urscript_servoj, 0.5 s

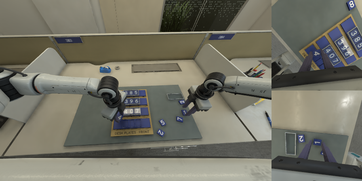R joints 93 63 -118 111 -98 66 -41, 398 -319 47, 0 0 -100, -100 0 0, 45. L joints 78 32 -97 120 -106 84 -25, 341 92 80, 0 0 -100, 91 -41 0, 37. Torso joints 361. Base. Head 0 52. Camera 145 0 573, 61 0 -79, 0 -100 0
servoj([1.6184, 1.1031, -2.0653, 1.9302, -1.7164, 1.1465, -0.7219]) # right
rq_move(166) # right
servoj([1.3596, 0.5593, -1.6881, 2.0884, -1.8430, 1.4644, -0.4391]) # left
rq_move(181) # left
set_torso([0.361])
set_base([0.000, 0.000, 0.0000])
set_head([0.0010, 0.9088])

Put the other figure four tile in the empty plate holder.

servoj([1.2775, 0.4501, -1.6695, 2.0808, -1.9128, 1.5066, 0.1308]) # left
rq_move(188) # left
set_base([0.000, 0.000, 0.0002])
